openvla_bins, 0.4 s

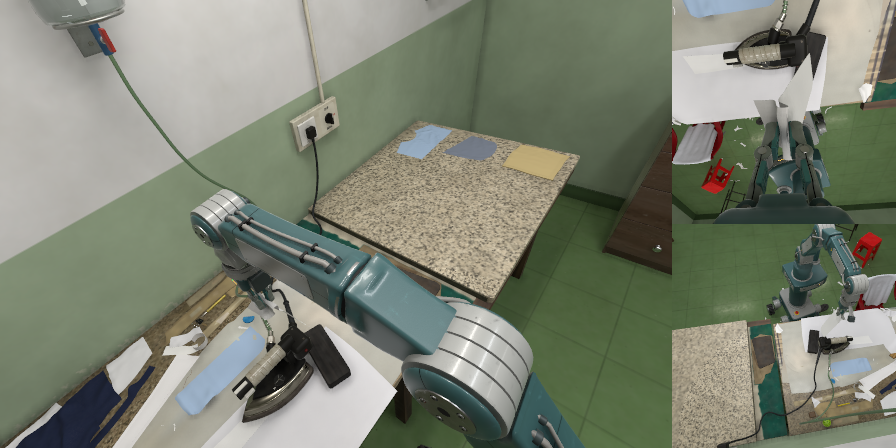R -133 140 616, 15 73 67, 71 -55 44, 9. Base. Camera 1636, -15 -73 -67

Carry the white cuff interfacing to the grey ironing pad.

128 128 128 128 128 128 15 204 126 142
